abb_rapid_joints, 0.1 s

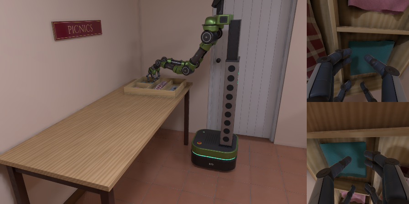R joints -14 28 74 -9 -51 -166, 731 -66 76, 20 6 -98, -98 -5 -20, 29, tips 0 -24 146, 12 23 146, -12 22 146. L joints -16 28 75 -12 -51 -160, 728 55 77, 21 -6 -98, 98 -1 21, 29, tips 0 24 145, 12 -23 147, -12 -23 147. Torso joints 638. Base. Camera -236 2348 726, 36 -87 -34, -93 -37 -3
T_ROB_R: MoveAbsJ [-14.4,28.1,74.2,-8.7,-51.2,-165.5], vmax, fine, tool0;
T_ROB_R: g_MoveTo 29.5;
T_ROB_R: Set_thumb [0.0,-24.0,145.6];
T_ROB_R: Set_index [11.5,22.6,146.5];
T_ROB_R: Set_middle [-11.5,22.5,146.2];
T_ROB_L: MoveAbsJ [-16.0,27.7,74.7,-12.4,-51.4,-160.4], vmax, fine, tool0;
T_ROB_L: g_MoveTo 29.4;
T_ROB_L: Set_thumb [0.0,23.8,145.4];
T_ROB_L: Set_index [11.5,-22.7,146.7];
T_ROB_L: Set_middle [-11.5,-22.7,146.8];
Set_torso [638.1];
Set_base [0.0,0.0,0.0];

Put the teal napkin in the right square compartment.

T_ROB_R: MoveAbsJ [-14.8,26.8,78.4,-9.0,-53.9,-165.7], vmax, fine, tool0;
T_ROB_R: g_MoveTo 29.4;
T_ROB_R: Set_thumb [0.0,-24.5,145.1];
T_ROB_R: Set_index [11.5,22.4,146.5];
T_ROB_R: Set_middle [-11.5,22.3,146.2];
T_ROB_L: MoveAbsJ [-16.3,26.6,78.4,-12.5,-53.8,-160.7], vmax, fine, tool0;
T_ROB_L: g_MoveTo 29.2;
T_ROB_L: Set_thumb [0.0,24.4,144.9];
T_ROB_L: Set_index [11.5,-23.3,146.2];
T_ROB_L: Set_middle [-11.5,-23.2,146.3];
Set_base [0.0,-0.1,0.0];
